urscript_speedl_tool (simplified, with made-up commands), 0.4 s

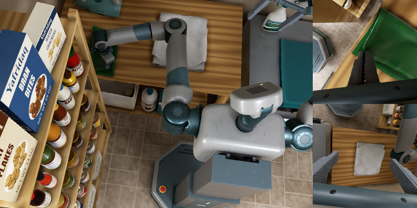R 461 948 714, -31 95 4, -94 -31 12, 128. L -189 1472 790, 0 100 1, -60 0 80, 3. Camera 2403, 5 93 36, 100 -5 0

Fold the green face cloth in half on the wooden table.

right: speedl(in_tool([0.000, 0.000, 0.000, 0.00, 0.00, 0.00]), a=5)
right: rq_move(0)
left: speedl(in_tool([-0.018, -0.030, 0.023, 0.00, 0.00, 0.00]), a=5)
left: rq_move(246)
